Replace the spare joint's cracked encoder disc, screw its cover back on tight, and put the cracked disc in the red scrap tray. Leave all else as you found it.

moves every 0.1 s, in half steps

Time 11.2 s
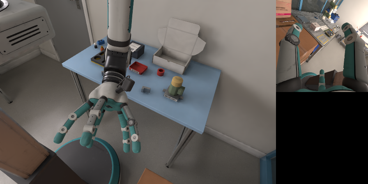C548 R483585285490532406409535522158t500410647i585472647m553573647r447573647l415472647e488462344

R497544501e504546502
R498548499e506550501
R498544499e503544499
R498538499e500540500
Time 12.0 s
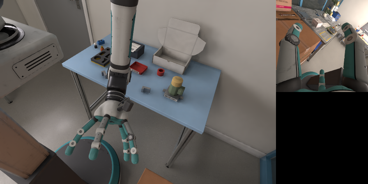C548 R483604285490532406409535522158t500410647i585472647m553573647r447573647l415472647e489481344

R498536499e500538500
R498536499e498536499
R498538499e498538499
R498538499e498540499
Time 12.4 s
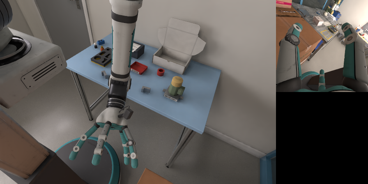C548 R483613284490532406409535522158t500410647i585472647m553573647r447573647l415472647e489490344

R497540501e500540500
R497536501e497536501
R498526499e494526499
R498512499e494512499
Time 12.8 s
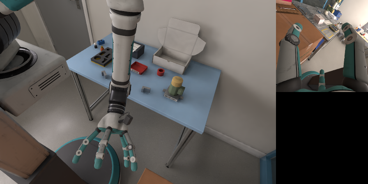C548 R483619285490532406409535522158t500410647i585472647m553573647r447573647l415472647e488498344

hold
hold
hold
hold
R501500503
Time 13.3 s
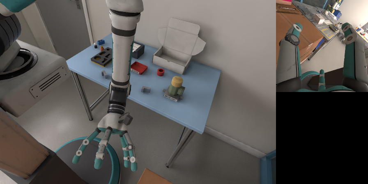C548 R483620285490532406409535522158t500410647i585472647m553573647r447573647l415472647e488498344

R510496516503498495500t500504500i496501500m498497500r502497500l504501500
R522494533507498486500t500507500i493502500m496494500r504494500l507502500
R530492548516512466500t500510500i491503500m494492500r506492500l509503500
R538490554527526449500t500510500i491503500m494492500r506492500l509503500
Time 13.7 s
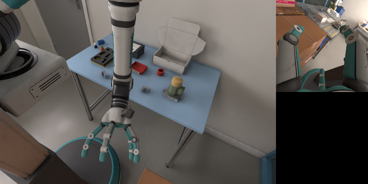C548 R487619291492539408415545527149t500418647i578474647m548566647r452566647l422474647e484493348

R537488549531540440500t500508500i491503500m494492500r506492500l509503500
R529490541533550436500t500506500i490503500m494492500r506492500l510503500
R527492535533556436500t500505500i490503500m494491500r506491500l510504500
R526492534532560438500t500506500i490504500m494491500r506491500l510504500
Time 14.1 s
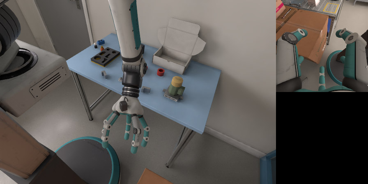C548 R495618302487564425460566563125t500428647i566478647m541556647r459556647l434478647e474480345

R524492534530564441500t500507500i490504500m494491500r506491500l510503500
R525492532530566443500t500507500i490504500m493491500r507491500l511503500
R525492532529568445500t500508500i490503500m494492500r506492500l509503500
R524492534530568448500t500508500i496501500m497497500r503497500l504501500
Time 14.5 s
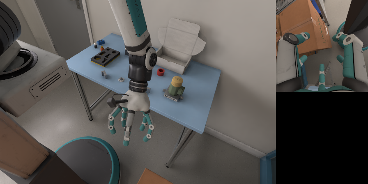C548 R501617310488585448527553580101t500437647i554483647m533545647r467545647l446482647e465471340

R525492536530570452500t500509500i497501500m498498500r502498500l503501500
R525492536531574455500t500497500
R525494536530576457500t500504499i487504498m493490498r508490498l513504498
R525494536529576458500t500502500i499500500m500499500r501499500l501500500
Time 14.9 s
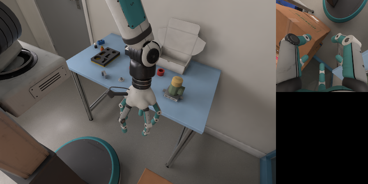C548 R507615319499596472581517556092t500441647i549484647m530542647r470541647l451484647e458467336

R526494539529578463500t500505500i502499500
R527494542529580467500t500503500
R528494544527582475500m501502500r498502500
R531492546527584480500
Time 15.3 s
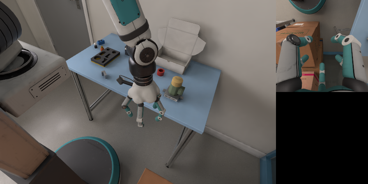C548 R514614329512599489599488498090t500446647i550484647m531543647r469542647l450483647e455465336

R534492550527586484500
R536494555528586489500
R541492562528586493500
R547490569528584493500
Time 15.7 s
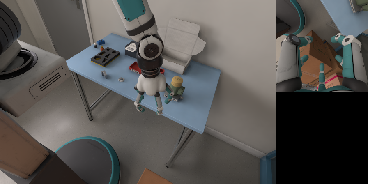C548 R523613341518598499574486434091t500447647i550484647m531543647r469543647l450483647e456466339

R549490573524580492500
R552490576523576493500
R553490579523574493500
R553490579525572494500
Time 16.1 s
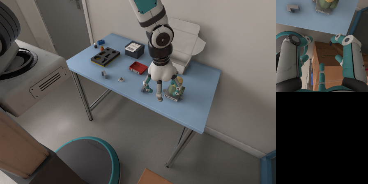C548 R535611358524597504522498403091t500447647i550484647m531543647r469543647l450483647e460468345

R551488578527572495500
R552488576529574496500
R554490577528576502500
R554492577524576509500
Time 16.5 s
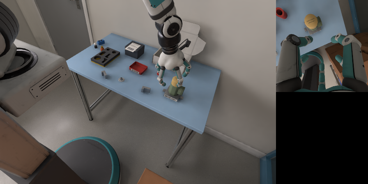C548 R548608376528596508466518408091t500447647i550484647m531543647r469543647l450483647e464473351

R552496572514570522500
R551500565506562534500
R549508559500550533500
R548518557496536527500
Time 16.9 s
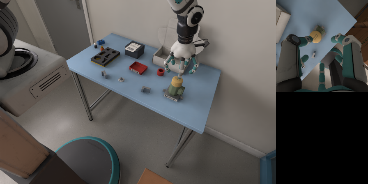C548 R559609391510599503424510435091t500447647i550484647m531543647r469543647l450483647e476486360

R545524550495526520500
R538530541497514510500
R531532528500504504500
R519528516
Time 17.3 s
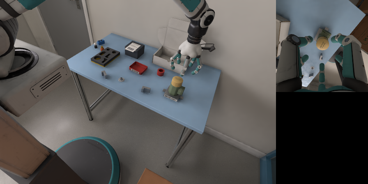C548 R568616400499600500416499445091t500447647i550484647m531543647r469543647l450483647e485504366

R510520507501500498500
R504508502
hold
hold
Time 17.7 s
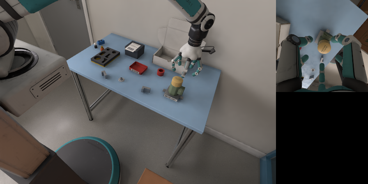C548 R570619401500600500416500445091t500447647i550484647m531543647r469543647l450483647e487508367

hold
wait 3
R496494498
hold
hold
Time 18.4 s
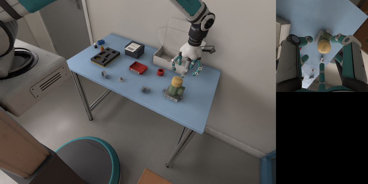C548 R570619401500600500416500445091t500447647i550484647m531543647r469543647l450483647e487507367

R496498498
hold
R496498498t500501500i499500500m499499500r501499500l501501500
R487502496t500505500i495502500m497496500r503496500l505502500
R476508491t500508500i492503500m495493500r505493500l508503500
R472524489t500505500i495502500m497496500r503496500l505502500
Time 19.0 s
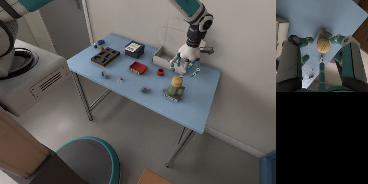C548 R567620400500600500416500445082t500451647i546485647m529540647r471540647l454485647e486505366

R476542491t500505500i495501500m497496500r503496500l505502500
R485550495t500502499m498497499r502497499l503501499
R495548497t500510497i487504496m491488496r509488496l514504496
R496542498t500502500i498501500m499498500r501498500l502501500
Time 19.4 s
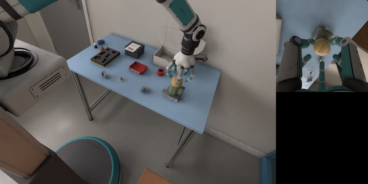C548 R564631399500600500416500445068t500457646i539487646m524533646r476533646l461487646e487509367

R498532499t500504500i494502499m497495499r503495499l506502499
R496522498t500498502i504499502m503503502r498503502l496499502
R496514498t500499501l497499501
R498508499m502503501r498503501
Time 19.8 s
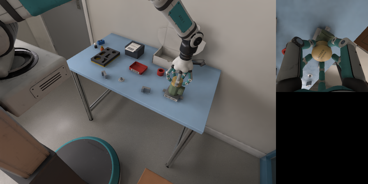C548 R564637399500600500416500445065t500459647i539487646m524532646r476532646l462488647e488512368

hold
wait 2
Rt500503500i496501500m498497500r502497500l503501500
R498496499500498500500t500505500i495502500m497496500r503496500l505501500
R498496499500496500500t500505500i495502500m497496500r503496500
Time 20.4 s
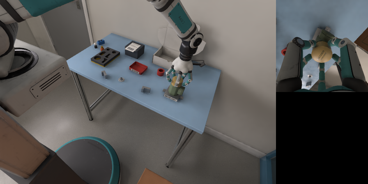C548 R564637399500600500417500445063t500461647i537488647m523532647r477532647l463488647e489513368

R496498498498496499500t500505500i495502500m497496500r503496500l505502500
R496498498498492499500t500501500i495502500m497496500r503496500l505502500
R496498500500484500500i499500500m497496500r503496500l500501500
R496498498500466500500t500506498i492502498m496495498r504495498l507503498
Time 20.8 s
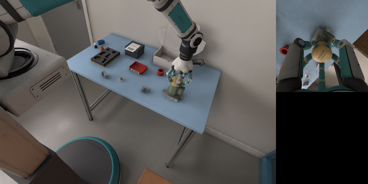C548 R564637399500600499421500439057t500462647i535490648m521529647r479528647l466488647e489513368

R498498499500448500500t500516495i480505492m490485493r511487493l518506493
R497498501500426500500t500523490i470507485m486477486r517479486l528509486
R497496501500408500500t500524489i467504483m486473485r520478485l529512484
R497496501500400500500i468503484
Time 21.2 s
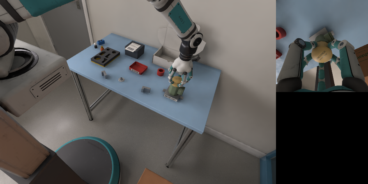C548 R564637399500600499463499407052t500465646i534493647m518529646r479526646l468489646e489513368

R497496501500398500500i468502484m487473485l528511485
R497496501500400500500t500522490
R497496501502400501500
R497496501500400500500
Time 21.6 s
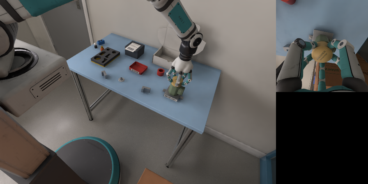C548 R564637398500600500538500408053t500465646i534492647m520528646r481527646l468490646e489513368

R497496501500402500500
R497496501499402502500
R496496500499400502500i467502484l528508486
R495496502500400500500
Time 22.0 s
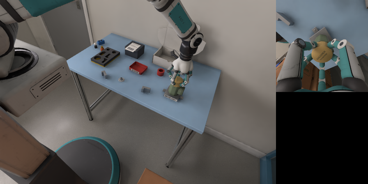C548 R564637398500600500592500460053t500465646i534491647m520528646r481527646l468490646e489513368

R495496502500400500500
R495496502499400502500
R493496501499402502500
R494496499500402500500
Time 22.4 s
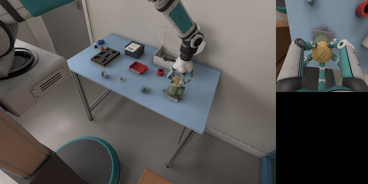C548 R565637399500600500594500534053t500465646i534491647m519528646r481527646l468490646e489513368

R494496499498400499500
R494496499498400499500i467501484m487473485r517478486
R494496499499402502500
R494496499499402502500
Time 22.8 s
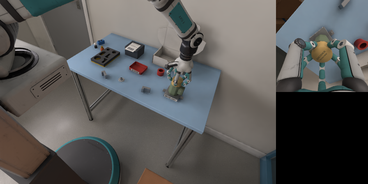C548 R565637399500600500544500590052t500465646i534491647m520527646r481527646l468490646e489513368

R492496498500400500500
R493496497498400499500
R495496497498402499500
R495496497500402500500
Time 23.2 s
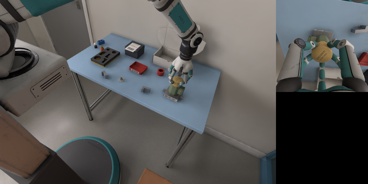C548 R564637399500600500470500595052t500464647i534490647m520527646r481527646l468490646e489513368

R495496496500400500500m487475486r516479487
R495496496500400500500
R495496496500402500500
R497496496500402500500
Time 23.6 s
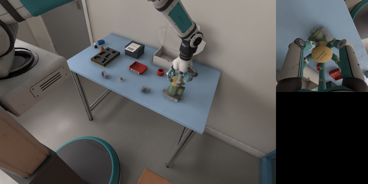C548 R564637399500600500412500548052t500464647i534490647m520527646r481527646l468490646e488513368

R497496496500404500500i466501483r516480488
R497496496500416500500
R497496496500432500500
R499496497500462500500
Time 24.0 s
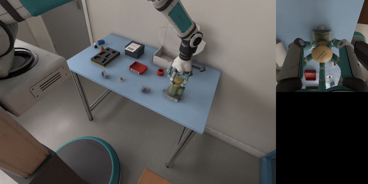C548 R564637399500600499401500486052t500464647i534490647m520527646r482527646l468490646e488513368

R499496497
hold
hold
R499496497503498499500t500512495i482502493m493487494r508489495l515504494
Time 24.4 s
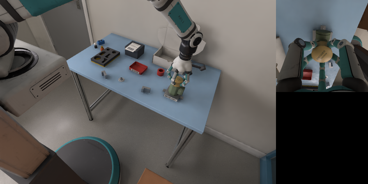C548 R564637399500600499402500480052t500464647i534490647m521527646r482527646l468490646e488513368

Rt500499500i499500500m500499500r500499500l501500500
R499496497500500500500i500499500m500501500r500501500l499500500
R499496497500504500500i500499500r500501500
R499498497500506500500t500500499i500499500m501500500
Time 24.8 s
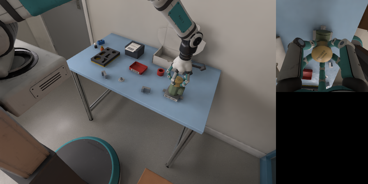C548 R564637399500600500402500481057t500462647i536489647m521529646r480529646l465490647e488512368

R499498497500514500500t500499500i500499500r500500499l500500499
R498498499500540500500t500495500i504498500m503503500r497503500l496498500
R498498499500568500500t500494500m504506500r495505500l494497500
R498498499500586500500t500497500m502505500r495505500l495497500
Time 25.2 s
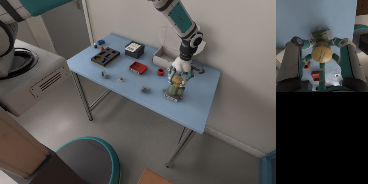C548 R564637399500600500402500519067t500457647i539488647m525532647r477533646l461488647e489513368

R496498498500596500500i501499499r497502500l498498500
R496496498500600500500t500501500
R498496499501600498500t500501500
R498498499501600498500l500501500
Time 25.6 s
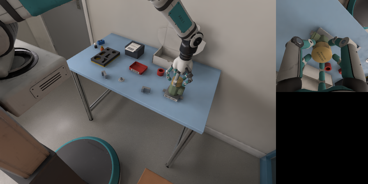C548 R564637399501600500442500582069t500458647i540487646m525534647r475534646l460486647e488512368

R497498501500600500500
R496498500500602500500
R496498498500602500500
R498496499500600500500
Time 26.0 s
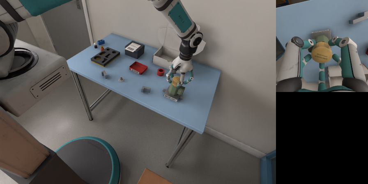C548 R564637399500600500516500599068t500458647i540487646m525534647r475534646l460487647e488512368

R498498499500600500500
R498498499500600500500
R498498499500602500500
R498496499501602498500
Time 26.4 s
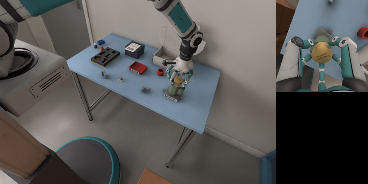C548 R564637399500600499581500558068t500458647i540487646m525534647r475534646l460487647e489513368

R496496498501600498500
R496496498500600500500
R498498499500600500500
R498498499501600498500
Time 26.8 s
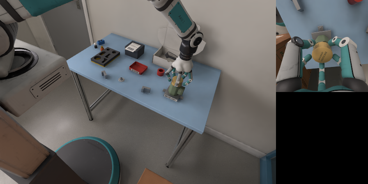C548 R564637399500600499599500485068t500458647i540487646m525534647r475534646l460487647e488513368

R498498499501602498500
R498498499500602500500
R496498498502600501500
R496496498501600498500
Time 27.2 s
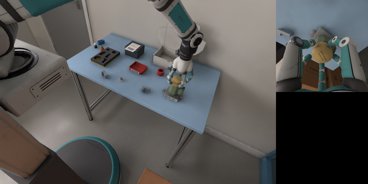C548 R564637399500600500560500420068t500458647i540487646m525534647r475534646l460487647e489513368

R498496499501600498500
R497498501500600500500
R498498499500602500500
R498498499500602500500
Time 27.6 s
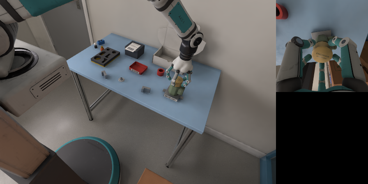C548 R564637399500600500486500401068t500458647i540487646m525534647r475534646l460487647e489513368

R496496498501600498500
R496498498501600498500
R498498499500590500500
R498498499500574500500
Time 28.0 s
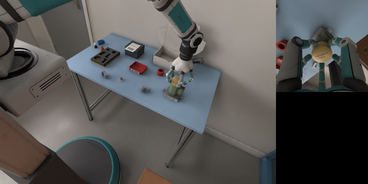C548 R564637399500600500425500434068t500458647i540487646m525534647r475534646l460487647e489513368

R497496501500546500500
R496496500500518500500
R496498498
hold
R498498499m500499500l501500500
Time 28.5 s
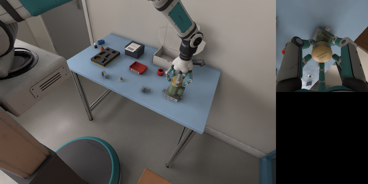C548 R564637399500600500416500446068t500458647i540487646m525534647r475534646l460487647e488513368

Rt500504500i497501500m498497500r502497500l504501500
R498498499500498500500t500505500i496502500m497496500r503497500l505501500
R498498499500494500500t500505500m497496500r503497500l505501500
R498498499500488500500t500505500i496501500m497496500r503497500l505501500
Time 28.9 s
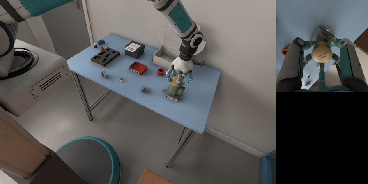C548 R564637399500600500418500443059t500463647i536488646m522530647r478531646l465488647e489513368

R496496498500472500500t500501500i496501500m497496500r502497500l505501500
R496496498500450500500t500499500i496501500m500499500r502497500l501501500
R496498498501428498500i501500500r502496500
R498498499501410498500t500502499i498501499m498498499r501499500l503502499
